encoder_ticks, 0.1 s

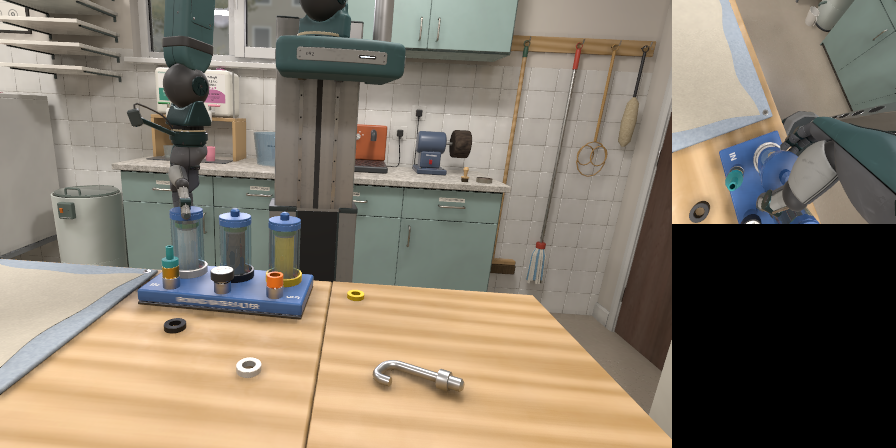R joints 37 66 108 7 124, 417 -245 127, 57 20 -80, -76 -26 -60, 67, tips 15 7 125, 21 88 125, 4 90 125. Torso joints 980. Base. Camera 1137 -35 325, -96 9 -26, 8 100 5
2469,2794,3276,2125,3458,67,15,7,125,21,88,125,4,90,125,980,0,0,2048

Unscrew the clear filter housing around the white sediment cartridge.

2488,2799,3251,2139,3144,52,15,19,125,20,79,125,5,83,125,980,0,0,2048
